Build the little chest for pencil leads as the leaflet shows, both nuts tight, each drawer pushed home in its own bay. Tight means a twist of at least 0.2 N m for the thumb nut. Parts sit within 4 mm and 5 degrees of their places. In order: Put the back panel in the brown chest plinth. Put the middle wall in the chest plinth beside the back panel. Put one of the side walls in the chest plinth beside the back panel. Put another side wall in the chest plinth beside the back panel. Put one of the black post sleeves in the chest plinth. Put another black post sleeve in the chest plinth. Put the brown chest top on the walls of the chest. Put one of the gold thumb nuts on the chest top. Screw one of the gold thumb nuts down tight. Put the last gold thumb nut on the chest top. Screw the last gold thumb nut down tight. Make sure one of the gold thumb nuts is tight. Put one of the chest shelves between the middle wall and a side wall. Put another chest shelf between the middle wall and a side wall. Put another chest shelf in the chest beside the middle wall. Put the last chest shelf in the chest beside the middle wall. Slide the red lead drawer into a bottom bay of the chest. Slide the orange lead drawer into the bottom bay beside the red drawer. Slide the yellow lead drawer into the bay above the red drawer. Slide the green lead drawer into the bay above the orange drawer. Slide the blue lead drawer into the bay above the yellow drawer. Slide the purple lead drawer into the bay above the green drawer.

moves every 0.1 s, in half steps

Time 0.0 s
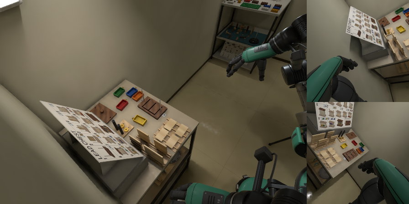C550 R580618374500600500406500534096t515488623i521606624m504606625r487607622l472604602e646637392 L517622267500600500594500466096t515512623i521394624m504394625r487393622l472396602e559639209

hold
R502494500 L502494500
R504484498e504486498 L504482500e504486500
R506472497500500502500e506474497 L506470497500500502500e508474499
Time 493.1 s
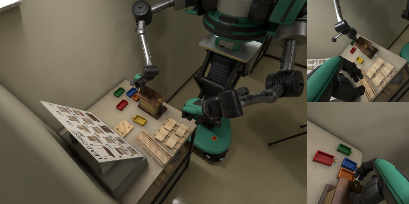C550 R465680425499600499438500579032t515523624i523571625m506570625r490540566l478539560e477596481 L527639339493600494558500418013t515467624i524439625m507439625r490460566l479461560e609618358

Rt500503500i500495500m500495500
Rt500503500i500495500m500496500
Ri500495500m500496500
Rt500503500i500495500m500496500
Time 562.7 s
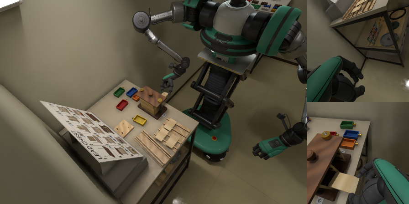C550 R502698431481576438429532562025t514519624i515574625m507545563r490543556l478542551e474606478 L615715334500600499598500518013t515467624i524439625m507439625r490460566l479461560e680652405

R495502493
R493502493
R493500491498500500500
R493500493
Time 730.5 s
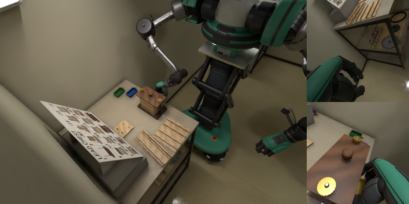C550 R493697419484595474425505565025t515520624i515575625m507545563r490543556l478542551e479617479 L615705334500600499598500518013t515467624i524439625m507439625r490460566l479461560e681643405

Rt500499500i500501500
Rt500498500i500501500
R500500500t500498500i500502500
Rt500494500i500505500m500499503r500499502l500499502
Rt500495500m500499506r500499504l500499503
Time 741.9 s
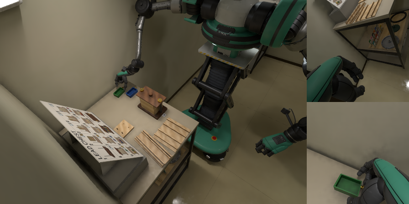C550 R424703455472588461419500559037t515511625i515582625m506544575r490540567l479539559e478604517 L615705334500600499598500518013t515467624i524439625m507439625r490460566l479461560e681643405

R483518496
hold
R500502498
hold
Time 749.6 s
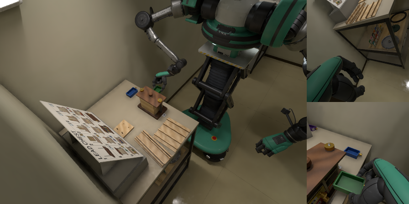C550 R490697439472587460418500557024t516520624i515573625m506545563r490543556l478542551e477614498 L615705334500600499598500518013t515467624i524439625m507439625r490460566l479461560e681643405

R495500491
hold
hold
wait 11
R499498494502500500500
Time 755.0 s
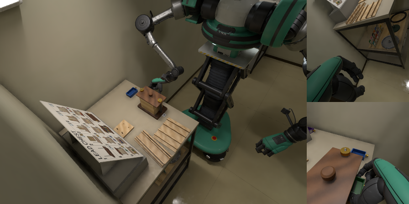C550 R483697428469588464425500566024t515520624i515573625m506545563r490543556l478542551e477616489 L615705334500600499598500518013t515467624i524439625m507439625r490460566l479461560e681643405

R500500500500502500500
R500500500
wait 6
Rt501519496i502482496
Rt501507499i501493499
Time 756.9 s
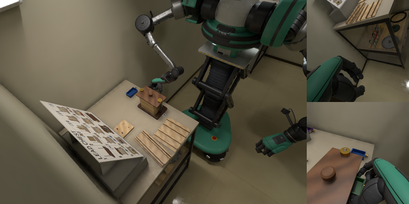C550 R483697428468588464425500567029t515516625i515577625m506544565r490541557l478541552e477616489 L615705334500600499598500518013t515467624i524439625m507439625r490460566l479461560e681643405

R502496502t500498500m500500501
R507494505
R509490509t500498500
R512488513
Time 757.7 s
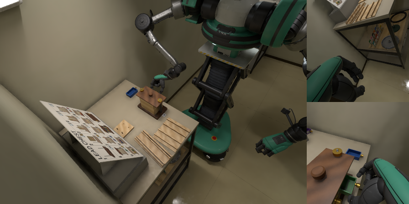C550 R487695433469588464425500566030t515515625i515577625m506544571r490541561l478539556e477615491 L615705334500600499598500518013t515467624i524439625m507439625r490460566l479461560e681643405

R511506521m500500503l500500503
R508510519r500500502
R506514515r499501503l501499502
R501512512
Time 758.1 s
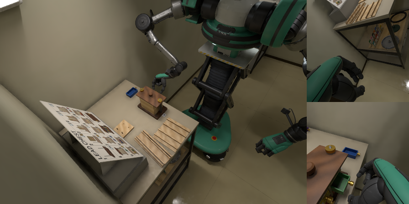C550 R489697437469588464425500566030t515515625i515577625m506544574r490539565l478539559e477616493 L615705334500600499598500518013t515467624i524439625m507439625r490460566l479461560e681643405

R501510510
R501506508
R500504504
hold
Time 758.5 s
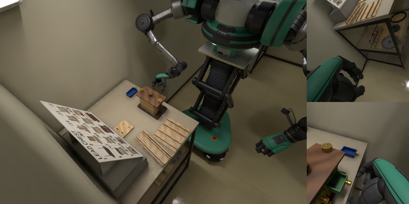C550 R489698439469588464425500566030t515515625i515577625m506544574r490540566l479539559e478617494 L615705334500600499598500518013t515467624i524439625m507439625r490460566l479461560e681643405

hold
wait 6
Rt500505500i500496500
hold
Rt500505500i500496500
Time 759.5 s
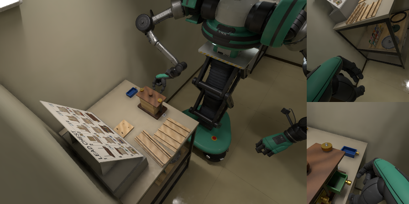C550 R489698438469588464425500566024t515519625i515574625m506544574r490540566l479539559e478617494 L615705334500600499598500518013t515467624i524439625m507439625r490460566l479461560e681643405

Rt500505500i500496500
Ri500496500
Rt500504500i500496500
Rt500505500i500496500
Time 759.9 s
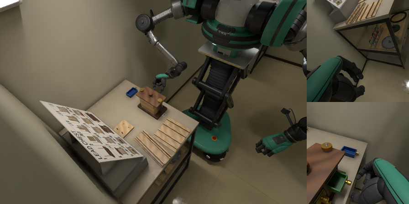C550 R489698438469588464425500566018t515524625i515570625m506544574r490540566l479539559e478617494 L615705334500600499598500518013t515467624i524439625m507439625r490460566l479461560e681643405

Rt500505500i500496500
Rt500505500i500496500
Rt500505500i500496500
Rt500505500i500496500
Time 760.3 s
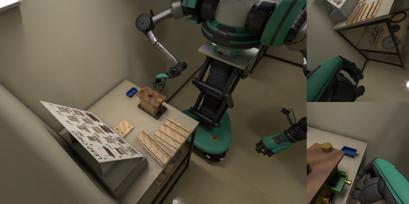C550 R489698439469588464425500566009t516530625i516565625m506544574r490540566l479539559e478617494 L615705334500600499598500518013t515467624i524439625m507439625r490460566l479461560e681643405

Rt500505500i500496500
Rt499505500i500495500
Rt499505500i500495500
Ri500495500
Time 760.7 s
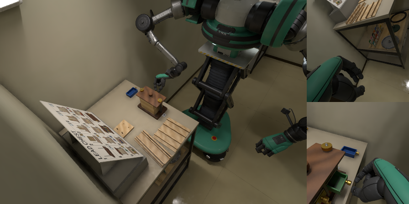C550 R489698439469588464425500566001t515536625i516560626m506544574r490540566l479539559e478617494 L615705334500600499598500518013t515467624i524439625m507439625r490460566l479461560e681643405

Rt500502499i500498499
Rt501508497i501492497m500500499r500500499l500500499
Rt500501500i500499500m499500500r501500500l500500501
Rt501507498i501494498m500500499r500500499l500500499
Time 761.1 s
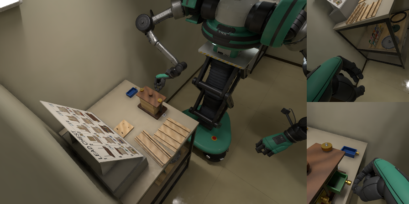C550 R489698439469588464425500566000t515540624i516555624m506544574r490540566l479539559e478617494 L615705334500600499598500518013t515467624i524439625m507439625r490460566l479461560e681643405

Rt501513495i502488495m500500497r500500497l501500498
Rt502518492i503483492
Rt502515494i503485494m500500497r500500497l501501497
Rt502515494m500500497r500500497
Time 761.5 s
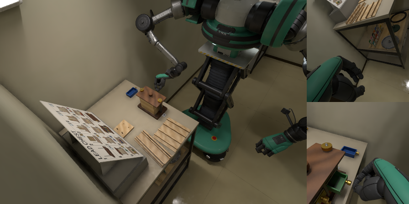C550 R489698439469588464425500566000t515543623i518552624m506544570r490540562l479540556e478617494 L615705334500600499598500518013t515467624i524439625m507439625r490460566l479461560e681643405

Rt502514494m500500497l500500498
Rt501513495i500487495m500500497r500500497l500500498
R500498500t499494502i497504502m500500505r500500505l500499504
R500498498r500501504
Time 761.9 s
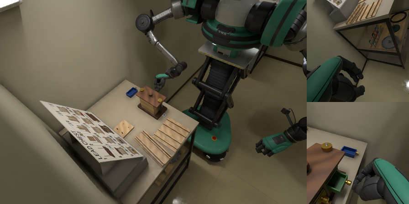C550 R489698438469588464425500566000t515541624i517554625m506544571r490540563l479539557e478617494 L615705334500600499598500518013t515467624i524439625m507439625r490460566l479461560e681643405

Ri499503501m500500502r500501504
Rm500500502r500500502
R498500498
R495500495
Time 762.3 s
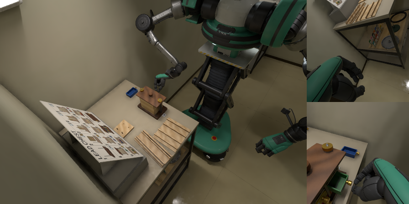C550 R489698438469588464425500566000t515538625i516556626m506543574r490540566l479539559e478617494 L615705334500600499598500518013t515467624i524439625m507439625r490460566l479461560e681643405

R493498493
R491498491
R491500489
R490500487e499494488
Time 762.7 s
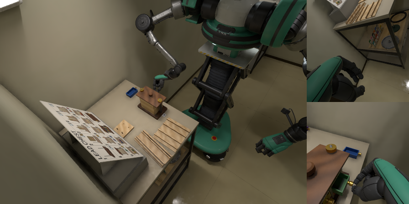C550 R487698436469588464425500566000t515538625i516556626m506544574r490540566l479539559e477617493 L615705334500600499598500518013t515467624i524439625m507439625r490460566l479461560e681643405

R490500487
R490500487
R490500487
R490498487
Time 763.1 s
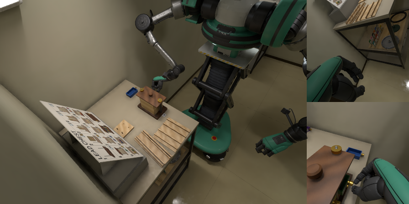C550 R485698433469588464425500566000t515538625i516556626m506544574r490540566l479539559e477616491 L615705334500600499598500518013t515467624i524439625m507439625r490460566l479461560e681643405

R491498489
R489498491
R491500491
R493500493
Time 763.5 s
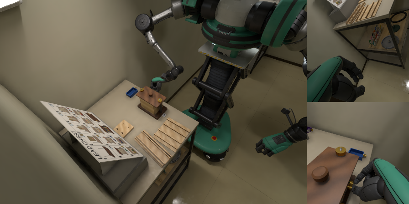C550 R483698431469588464425500566000t515538625i516556626m506544574r490540566l479539559e477615490 L615705334500600499598500518013t515467624i524439625m507439625r490460566l479461560e681643405

R495500495
R496500497
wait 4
Rt501500500
hold
Ri500498500
Ri500498499
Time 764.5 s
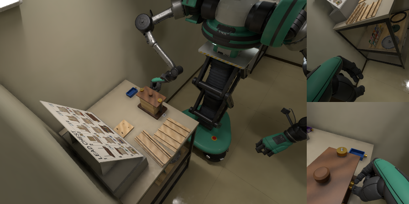C550 R482698430469588464425500566000t515537625i516557626m506544574r490540566l479539559e477615490 L615705334500600499598500518013t515467624i524439625m507439625r490460566l479461560e681643405

R500498504t501501500
R503496512
R506494519
R509494525
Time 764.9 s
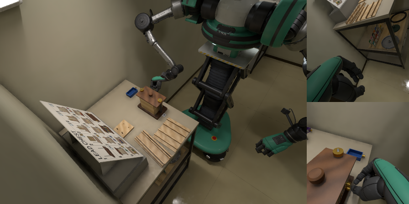C550 R483697433469588464425500566000t516538624i516555625m506544574r490540566l479539559e477615492 L615705334500600499598500518013t515467624i524439625m507439625r490460566l479461560e681643405

R509494523t500499500i500501501
R506496519
R503498512
hold
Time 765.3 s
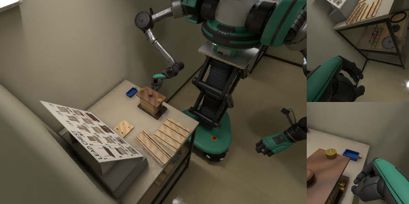C550 R484697437469588464425500566000t515537624i516556626m506544574r490540566l479539559e477614495 L615705334500600499598500518013t515467624i524439625m507439625r490460566l479461560e681643405

hold
R491502509
R480502518500502500500t500494500i499506500
R467502530500504500500t500489500i499512500
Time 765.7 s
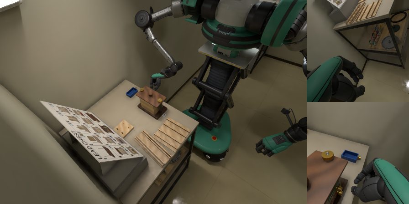C550 R481697439468588464425500567001t515535625i516559626m506544574r490540566l479539559e477613497 L615705334500600499598500518013t515467624i524439625m507439625r490460566l479461560e681643405

R458502537500504500500t500484500i499516500
R452504538500504500500t499482500i499518500
R448504536t500483500i500517500
R447504532500502500500
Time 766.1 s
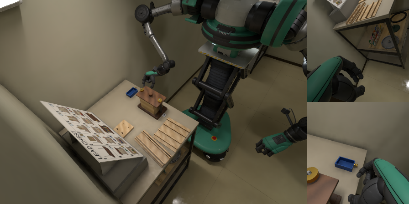C550 R471698448468588465427500568032t515514625i515580626m506544574r490540566l479539559e477610507 L615705334500600499598500518013t515467624i524439625m507439625r490460566l479461560e681643405

R447506526
R444508519498500502500
R441510513496498502500
R441510509498496502500
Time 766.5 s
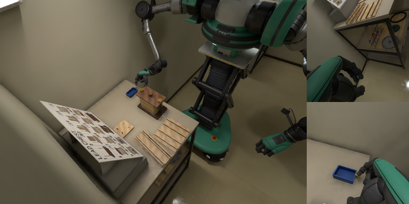C550 R458700451467587464427500568037t515511625i515583626m506544574r490540566l479539559e478607514 L615705334500600499598500518013t515467624i524439625m507439625r490460566l479461560e681643405

R442512507498496502500
R450512504498496502500
R460512505498496502500
R474514503e497498492
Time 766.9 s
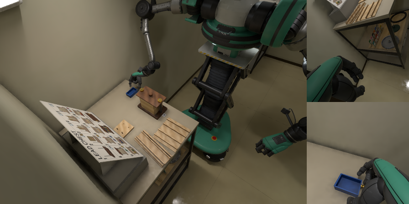C550 R448703452467586462425500566037t515511625i515583626m506544574r490540566l479539559e479607516 L615705334500600499598500518013t515467624i524439625m507439625r490460566l479461560e681643405

R486514502
R494508499
hold
hold
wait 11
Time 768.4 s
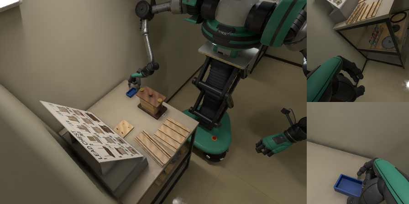C550 R447705452467586462425500566037t515511625i515583626m506544574r490540566l479539559e478607514 L615705334500600499598500518013t515467624i524439625m507439625r490460566l479461560e681643405

R500506500
R500512500
R500516500
R500518500e496504482
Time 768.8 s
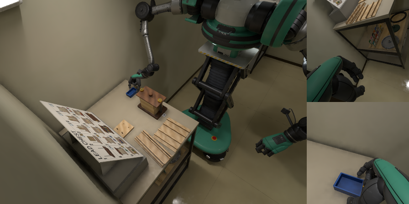C550 R447708452467586462425500566037t515511625i515583626m506544574r490540566l479539559e478608513 L615705334500600499598500518013t515467624i524439625m507439625r490460566l479461560e681643405

R500516500
R500512500
hold
hold
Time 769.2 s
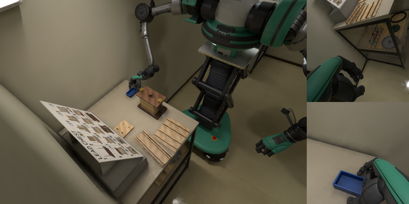C550 R447710452467586462425500566037t515511625i515583626m506544574r490540566l479539559e477609510 L615705334500600499598500518013t515467624i524439625m507439625r490460566l479461560e681643405

R500500500
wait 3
Rt500506500i500497500
hold
Rt500506500i500496500
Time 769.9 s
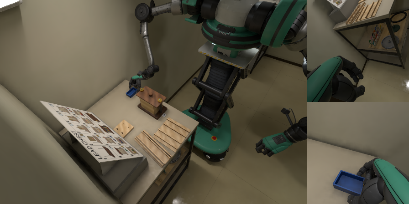C550 R447710452467586462425500566031t515515625i515581626m506544574r490540566l479539559e477609510 L615705334500600499598500518013t515467624i524439625m507439625r490460566l479461560e681643405

Rt500504500i500495500
Rt500503500i500495500
Rt500504500i500494500
Rt500504500i500493500
Rt500501499i500497499
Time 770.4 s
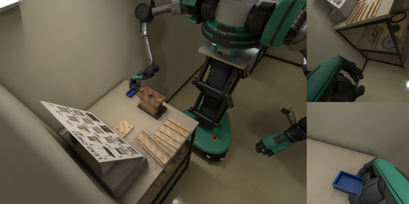C550 R447710452467586462425500566026t515519625i515575626m506544574r490540566l479539559e477609510 L615705334500600499598500518013t515467624i524439625m507439625r490460566l479461560e681643405

Rt500509498i501490498m500500499r500500499l500500499
Rt501519496i502482496m500500497r500500497l500500497
Rt502524494i503477494l501500497
Ri502478494m500500497r500500497
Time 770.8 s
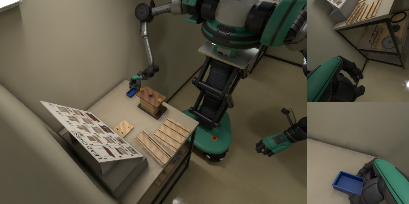C550 R447710452467586462425500566024t515520624i516573625m506544572r490540564l479539557e477609510 L615705334500600499598500518013t515467624i524439625m507439625r490460566l479461560e681643405

Rt502524494i502477494m500500497r500500497l501501497
Rm500500497
Rm500500497r500500497
Rm500500497r500500497l500500498
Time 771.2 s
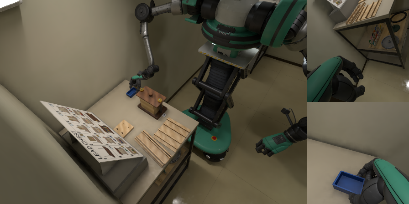C550 R447710452467586462425500566023t515520624i515573625m506544568r491540560l479540554e477609510 L615705334500600499598500518013t515467624i524439625m507439625r490460566l479461560e681643405

hold
Rm500500497r499501498l500501498
hold
hold
Rm500501498r500501499l500501499
hold
hold
Rr500501499
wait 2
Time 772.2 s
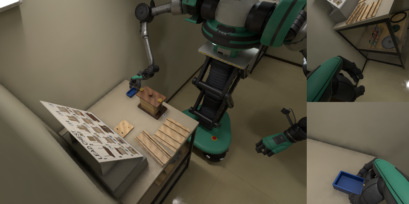C550 R447710452467586462425500566024t515520624i515573625m506545563r490542556l478541551e477609510 L615705334500600499598500518013t515467624i524439625m507439625r490460566l479461560e681643405

hold
R500488502
R504476502
R512466503
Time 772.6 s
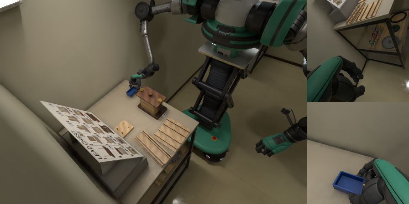C550 R447707452467586462425500566024t515520624i515573625m506545563r490542556l478541551e478608512 L615705334500600499598500518013t515467624i524439625m507439625r490460566l479461560e681643405

R523464503500502500500
R533466506500504500500
R543472509500504500500
R552476510500504500500
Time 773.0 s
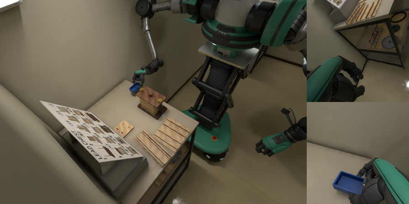C550 R455700454466586463426500568024t515520624i515573625m506545563r490542556l478541551e479605516 L615705334500600499598500518013t515467624i524439625m507439625r490460566l479461560e681643405

R558478511500504500500e500494502
R557480509500504500500
R557480507500504500500
R557484501
